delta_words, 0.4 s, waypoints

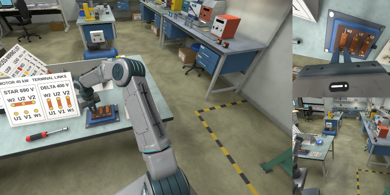R -333 640 566, 0 100 0, 82 0 57, 12. Base. Camera 723, 0 68 73, 100 0 0

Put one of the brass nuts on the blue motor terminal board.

R down 10 near 1 tipaway 0 close 12 B500500500
